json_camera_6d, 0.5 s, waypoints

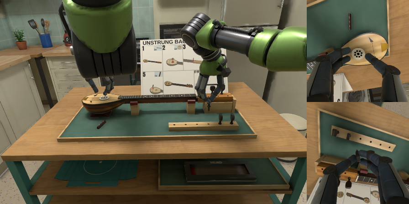R 195 -14 677, 1 90 43, -94 15 -30, 3, tips 0 -10 144, 12 10 146, -12 10 146. L -206 -48 767, 5 90 44, -92 -13 37, 34, tips 0 26 145, 12 -25 146, -12 -25 147. Base. Camera 1289, -5 -90 -44
{"right": {"position": [0.195, -0.014, 0.677], "rotation": [0.338, 0.400, -0.852, -0.941, 0.153, -0.302], "gripper": 0.003, "thumb": [0.000, -0.010, 0.144], "index": [0.012, 0.010, 0.146], "middle": [-0.012, 0.010, 0.146]}, "left": {"position": [-0.206, -0.048, 0.767], "rotation": [-0.392, 0.418, -0.819, -0.919, -0.133, 0.371], "gripper": 0.034, "thumb": [0.000, 0.026, 0.145], "index": [0.012, -0.025, 0.146], "middle": [-0.012, -0.025, 0.147]}, "base": [0.000, 0.000, 0.000]}

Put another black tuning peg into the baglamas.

{"right": {"position": [0.206, -0.049, 0.694], "rotation": [0.760, 0.268, -0.593, -0.650, 0.299, -0.698], "gripper": 0.000, "thumb": [0.000, -0.004, 0.142], "index": [0.012, 0.006, 0.144], "middle": [-0.012, 0.004, 0.144]}, "left": {"position": [-0.206, -0.048, 0.767], "rotation": [-0.392, 0.418, -0.819, -0.919, -0.134, 0.371], "gripper": 0.034, "thumb": [0.000, 0.026, 0.145], "index": [0.012, -0.025, 0.146], "middle": [-0.012, -0.025, 0.147]}, "base": [0.000, 0.000, 0.000]}
